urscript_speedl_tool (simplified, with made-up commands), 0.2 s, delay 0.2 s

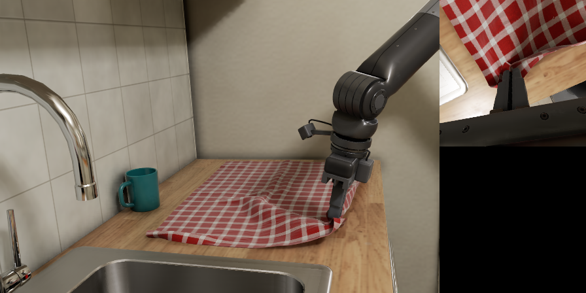R 193 308 790, -17 97 16, 51 -6 86, 3. Camera 369, -2 21 98, 100 7 0

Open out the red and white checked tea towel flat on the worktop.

speedl(in_tool([0.000, 0.000, 0.000, 0.00, 0.00, 0.00]), a=5)
rq_move(244)
